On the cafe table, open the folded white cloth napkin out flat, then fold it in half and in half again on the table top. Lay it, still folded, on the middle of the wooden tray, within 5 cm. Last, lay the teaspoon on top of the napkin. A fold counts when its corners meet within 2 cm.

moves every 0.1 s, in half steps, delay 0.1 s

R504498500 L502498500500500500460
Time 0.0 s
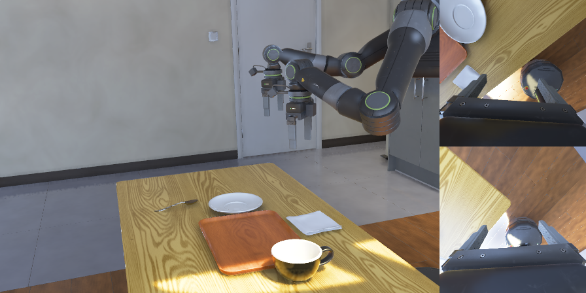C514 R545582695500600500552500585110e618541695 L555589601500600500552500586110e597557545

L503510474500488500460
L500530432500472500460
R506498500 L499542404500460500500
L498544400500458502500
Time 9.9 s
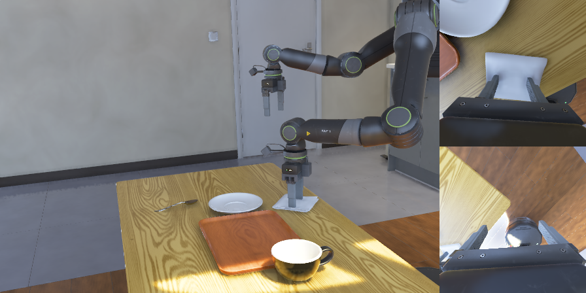C514 R546582695500600500552500585110e618540696 L547630587500600499550501586059e610570552

L488502563500536500500
L486502563500536500500
L483502561500536500500
L483502561500536500500
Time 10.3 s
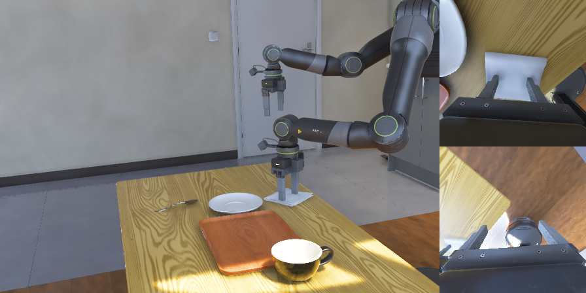C514 R546582695500600500552500585110e618540696 L544630599500600500569500572060e607574561

L483502561500536500500
L483502561500534500500
L484504563500534500500
L483504561500536500500
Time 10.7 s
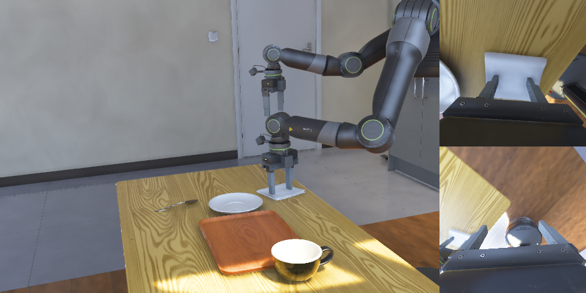C514 R546582695500600500552500585110e618540695 L539630613500600500587500548060e601579578

L483504561500536500500
L485504557500534500500
L492504537500522500500
hold
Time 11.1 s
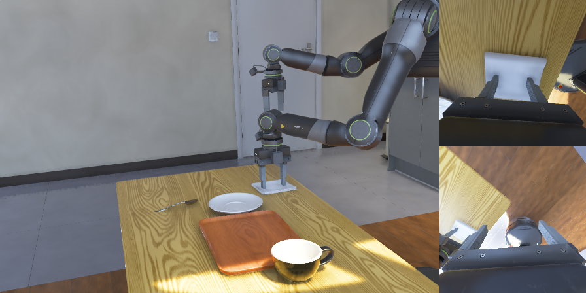C514 R546582695500600500552500585110e618540695 L535630624500600499596500527060e598579587

hold
hold
L500478496
L493458488500500500490
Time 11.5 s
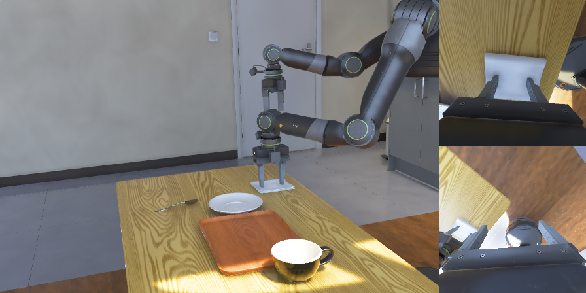C514 R546582695500600500552500585110e618540695 L534630626500600499597500524060e598579589

L478464473500500500470
L470484460
L463494454
L464500458
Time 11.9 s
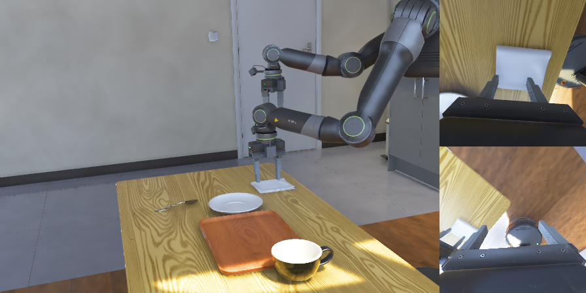C514 R545582695500600500552500585110e618540695 L529624619501600499597500524046e591574582

L479500475500500502500
hold
hold
hold
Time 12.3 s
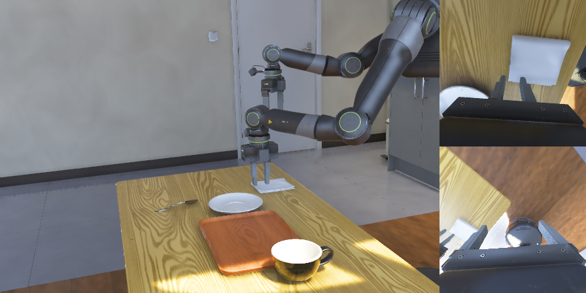C514 R545582695500600500552500585110e618541695 L525624614500600500597500524030e590573580

L502498500
hold
hold
L502500500
hold
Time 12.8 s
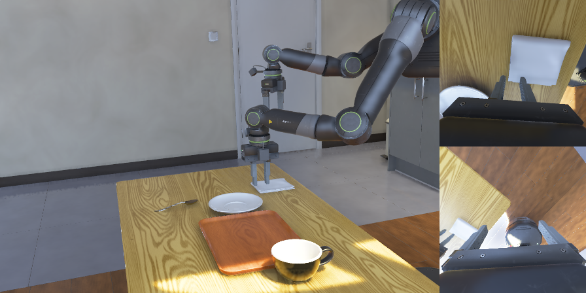C514 R545582695500600500552500585110e618541695 L525624614500600499597500524030e590573580

hold
hold
L504516502
L504532504502500500500
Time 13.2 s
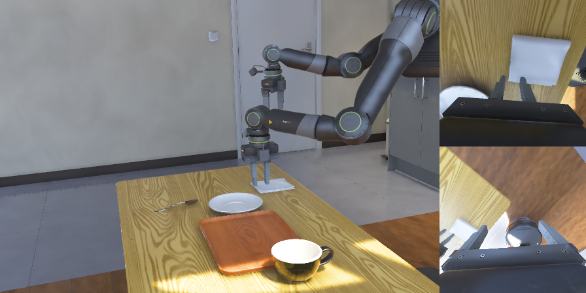C514 R545582695500600500552500585110e618541695 L525626614500600499597500524030e590573581

L504524502
hold
hold
L502496500500500500470
hold
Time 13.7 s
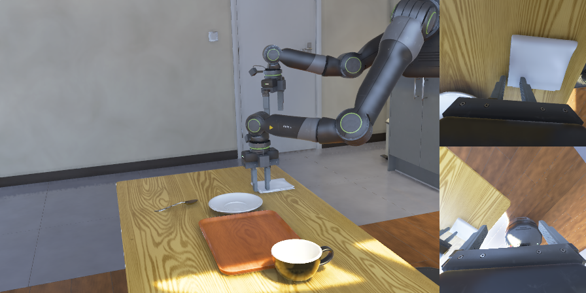C514 R545582695500600500552500585110e618541695 L525629614500600500597500524030e591574581

L502498502
hold
hold
hold
hold
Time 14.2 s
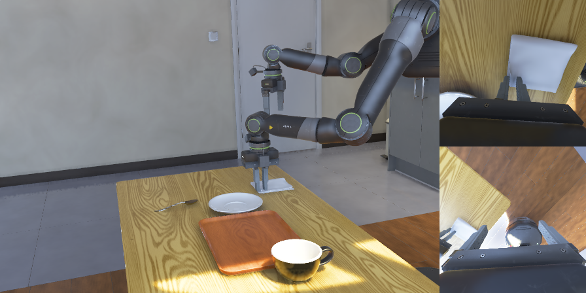C514 R545582695500600500552500585110e618541695 L525629615500600500597500524003e590574581

hold
L502496500
L500482508
L499466516
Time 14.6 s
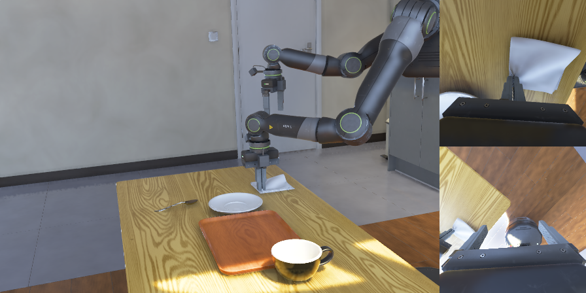C514 R545582695500600500552500585110e618541695 L525628615501600500597499524002e590573582

L497458520
L497462518
L501476512
L502490504
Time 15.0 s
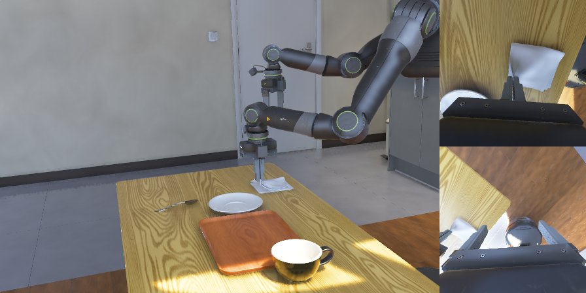C514 R545582695500600500552500585110e618541695 L524621618500600500597500524002e588572583

hold
hold
hold
L495472524496500500500
L489450547494500500500
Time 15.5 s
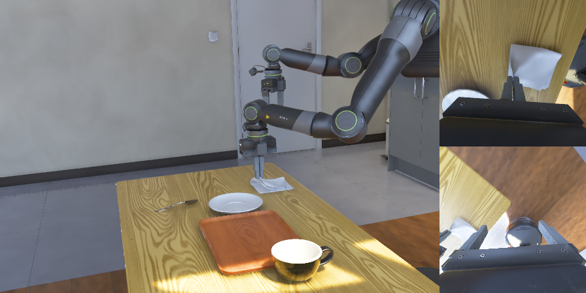C514 R545582695500600500552500585110e618541695 L523620619501600500597499524002e587572585

L486452563492500498500
L486470571492500498500
L484490575492500498500
L484510573494500498500
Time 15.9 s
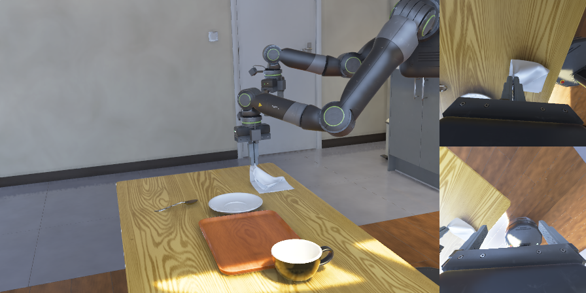C514 R545582695500600500552500585110e618541695 L519612634502600494597500524002e580569602

L486528567494500500500
L485542561494500500500
L487550559494500500500
R504498500 L504498500500500500500
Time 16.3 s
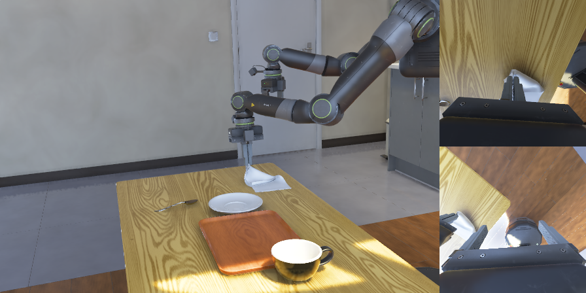C514 R545582695500600500552500585110e618541695 L515619648503599489597499524002e576563619

L511472473
hold
hold
hold
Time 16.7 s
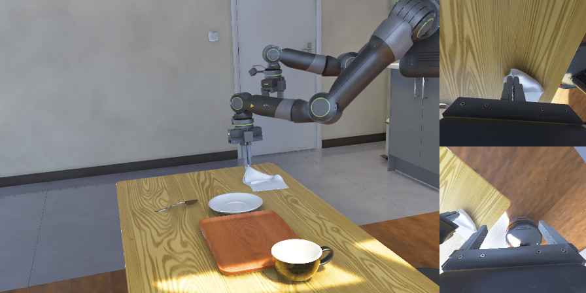C514 R546582695501600500552500585110e618541695 L516618646503599490597499524002e578565614

R504498504 L502498502
hold
R506500500
hold
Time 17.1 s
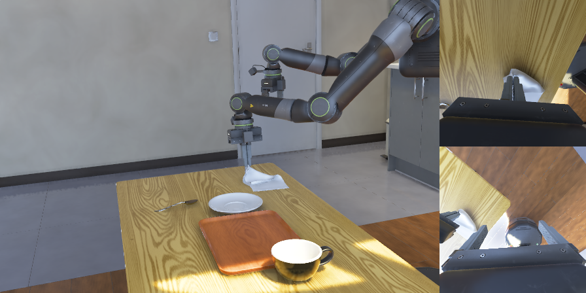C514 R545581695500600500552500585110e618540695 L516618647503599490597499524002e577565615

R507506520 L501506514
R507514552 L496522538496500500500
R509518580 L493532554
R515520583 L493534558496500502523
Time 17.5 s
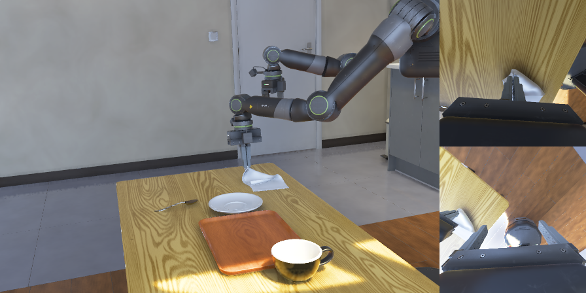C514 R546584702501600500552500586110e619542701 L515622652504599488597499524002e575561623

R524520575 L496522540
R534518568
R542514564 L504480500
R546514562 L506450498500500500530
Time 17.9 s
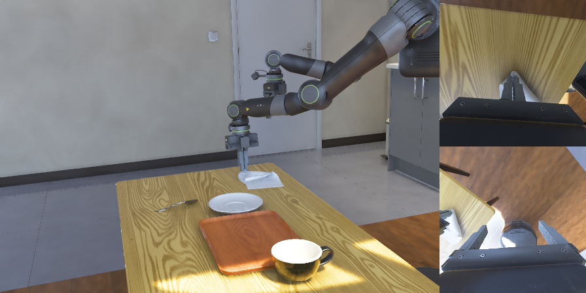C514 R550588717500600500552500585110e622547707 L513626659503599487597500524002e574556628

R548516563 L508444492506508498500
R550516563 L507460478518518495500
R550516561 L508474467528524492500
R551516559 L508478463530526492500
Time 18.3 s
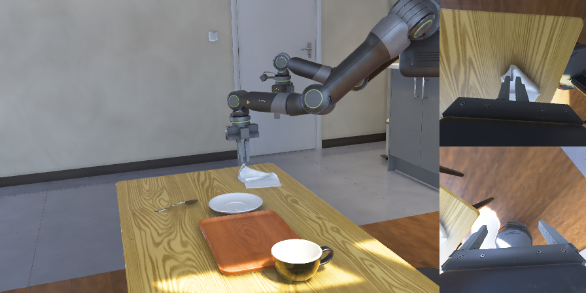C514 R561593732500600500552500585110e631558716 L514616656505600495599496515025e575562618

R551516559 L508482461530526494500
R551516559 L508488461530524494500
R553516559 L508496461528524496500
R551514559 L508502461530524498500
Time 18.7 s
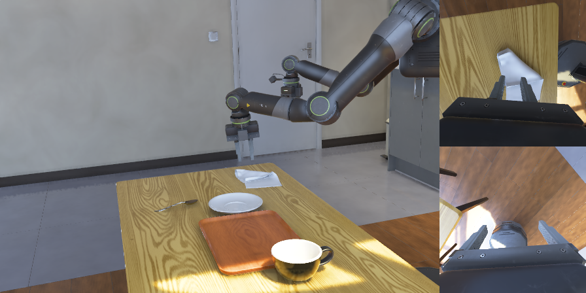C514 R572596745500600500552500585110e640564724 L515613647510598517599491494032e575564602

R551514559 L508508459530524498500
R553516559 L508508459530524500500
R538512542 L508508461530524502500
R517504519 L508510461530522504500
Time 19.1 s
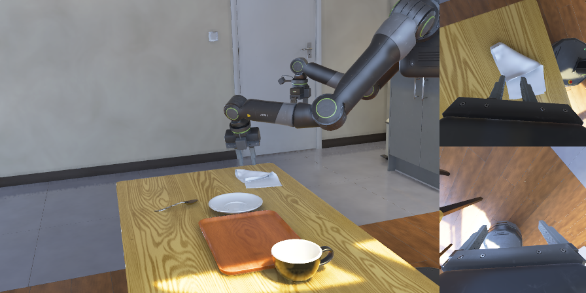C514 R583600758500600500552500585110e648567732 L517615638515592536596494473032e576564588

L504508470524516503500
hold
R502498500
hold
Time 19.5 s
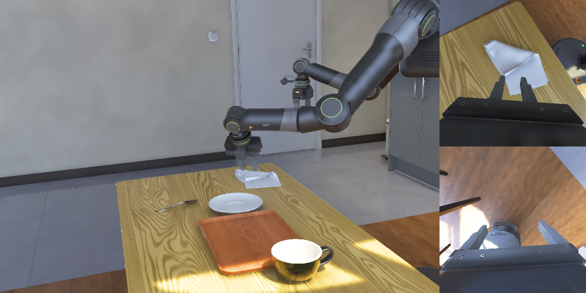C514 R583600759500600500552500585110e648567732 L517617633518586547593500464032e577563584

L504496502500500502500
hold
R504498498
R506498498
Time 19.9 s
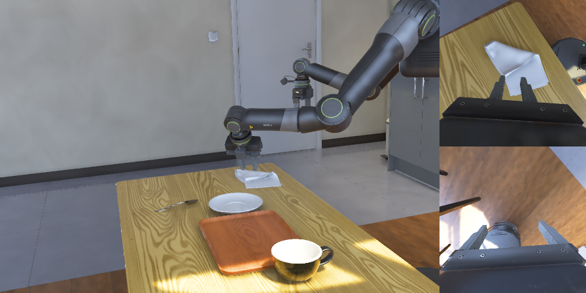C514 R583600759500600500552500585110e648567732 L517617634517587547593501464032e577564583

hold
hold
L504498502498502502500
L502504504489520513500
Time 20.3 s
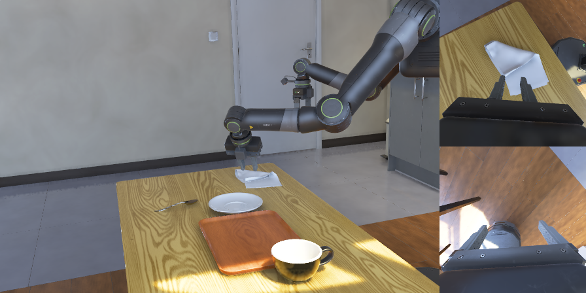C514 R584600759500600500552500585110e648567732 L517617634517587547593501464032e577564584

L498510508479538525500
R502498502 L497510512478546529500
L499510512476548529500
L499510510473548526500
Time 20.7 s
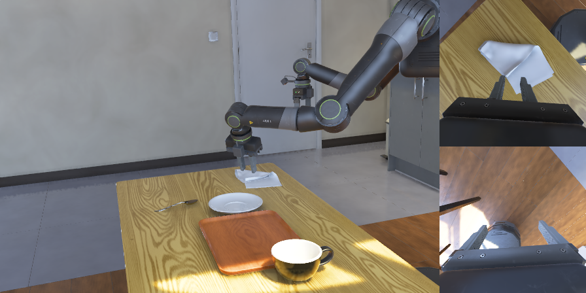C514 R584600759500600500552500585110e648567732 L516619635512595529578509438032e578566591

L497510510471548522500
L497510510471550520500
L499510510473546516500
L500516506482528509500
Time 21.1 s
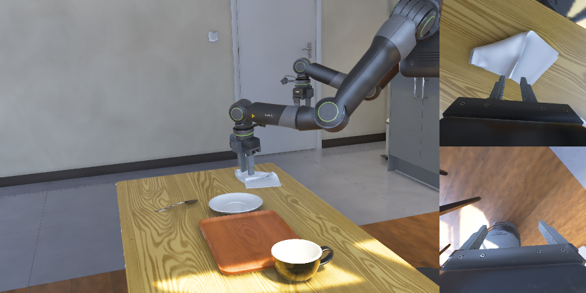C514 R584600759500600500552500585110e648567732 L515622637504600508552505415032e579568599

L502522502
L504524498
L502522500500500500500
L502514500
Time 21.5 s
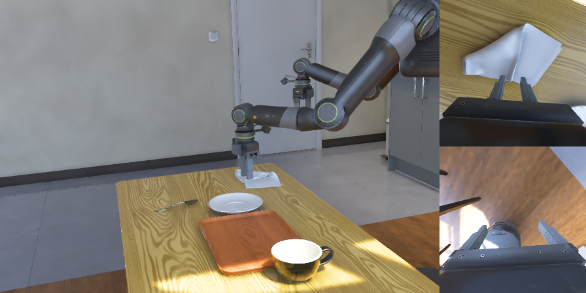C514 R584600759500600500552500585110e648567732 L515627638501600500541500409032e580568604

L502502500500500500468
L504498500
hold
hold
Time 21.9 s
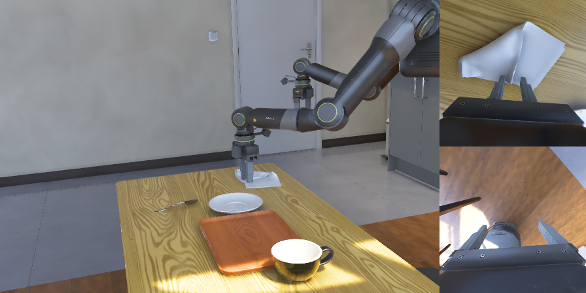C514 R584600759500600500552500585110e648567732 L515629638501600500541499409032e580568605

hold
hold
hold
hold
